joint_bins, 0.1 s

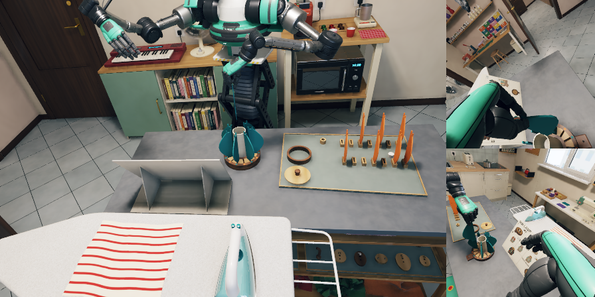R joints 81 26 -21 54 82 -113 -18, 533 -213 1339, -34 26 -90, 59 81 1, 96, tips 15 -12 123, 21 106 124, 4 106 125, -13 107 122, -28 104 102. L joints 39 62 -34 126 -98 70 172, 396 145 1140, 2 -4 -100, -53 85 -5, 0, tips 15 -39 125, 16 -54 126, 6 -44 66, -10 -42 59, -21 -40 54. Torso joints 407. Base. Camera 1414 710 1764, -65 -42 -63, -45 88 -13

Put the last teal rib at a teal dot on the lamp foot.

128 128 128 128 128 128 128 255 128 128 128 128 128 128 128 128 128 128 128 128 128 128 128 124 127 130 128 125 127 129 0 128 128 128 128 128 128 128 128 128 128 128 128 128 128 128 128 128 128 128
